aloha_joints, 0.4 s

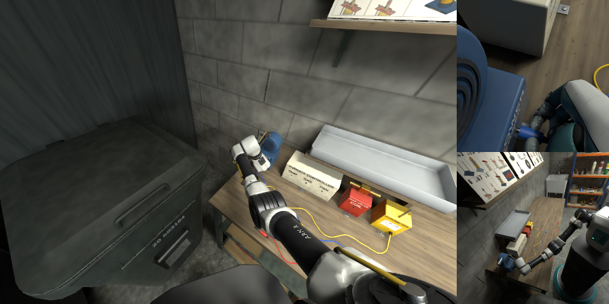R joints 47 3 45 -24 -87 159, 615 -365 39, 58 -17 -80, -75 -50 -43, 2, tips 16 34 106, 18 56 109, 7 45 63, -10 43 56, -22 42 51. Torso joints 330. Base. Camera 96 -24 676, 70 -20 -68, -27 -96 1
[0.816, 0.052, 0.784, -0.417, -1.527, 2.781, 0.02, 0.016, 0.034, 0.106, 0.018, 0.056, 0.109, 0.007, 0.045, 0.063, -0.010, 0.043, 0.056, -0.022, 0.042, 0.051, 0.330, 0.000, 0.000, 0.000]

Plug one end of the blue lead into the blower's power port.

[0.865, 0.072, 0.692, -0.407, -1.478, 2.784, 0.00, 0.019, 0.048, 0.098, 0.022, 0.038, 0.098, 0.007, 0.045, 0.063, -0.010, 0.043, 0.056, -0.022, 0.042, 0.051, 0.330, 0.000, 0.000, 0.000]
